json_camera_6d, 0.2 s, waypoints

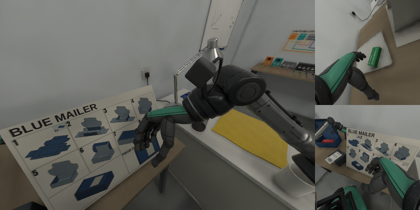R -23 110 243, -36 93 6, -71 -32 63, 40, tips 15 19 124, 21 75 125, 4 74 125, -12 75 122, -28 77 109. L -521 181 364, -17 71 69, -45 57 -69, 96, tips 15 21 119, 21 -114 120, 4 -115 121, -13 -115 117, -28 -112 97. Base. Camera 1205, 2 -82 -58
{"right": {"position": [-0.023, 0.110, 0.243], "rotation": [-0.604, -0.183, -0.776, -0.711, -0.316, 0.628], "gripper": 0.040, "thumb": [0.015, 0.019, 0.124], "index": [0.021, 0.075, 0.125], "middle": [0.004, 0.074, 0.125], "ring": [-0.012, 0.075, 0.122], "little": [-0.028, 0.077, 0.109]}, "left": {"position": [-0.521, 0.181, 0.364], "rotation": [0.879, 0.423, -0.221, -0.446, 0.566, -0.693], "gripper": 0.096, "thumb": [0.015, 0.021, 0.119], "index": [0.021, -0.114, 0.120], "middle": [0.004, -0.115, 0.121], "ring": [-0.013, -0.115, 0.117], "little": [-0.028, -0.112, 0.097]}, "base": [0.000, 0.000, 0.000]}

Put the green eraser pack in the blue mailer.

{"right": {"position": [-0.023, 0.110, 0.243], "rotation": [-0.604, -0.184, -0.776, -0.711, -0.315, 0.628], "gripper": 0.040, "thumb": [0.015, 0.019, 0.124], "index": [0.021, 0.075, 0.125], "middle": [0.004, 0.074, 0.125], "ring": [-0.012, 0.075, 0.122], "little": [-0.028, 0.078, 0.109]}, "left": {"position": [-0.504, 0.164, 0.399], "rotation": [0.801, 0.497, -0.335, -0.587, 0.538, -0.605], "gripper": 0.096, "thumb": [0.016, 0.031, 0.112], "index": [0.021, -0.125, 0.112], "middle": [0.004, -0.125, 0.113], "ring": [-0.013, -0.125, 0.110], "little": [-0.029, -0.119, 0.090]}, "base": [0.000, 0.000, 0.000]}
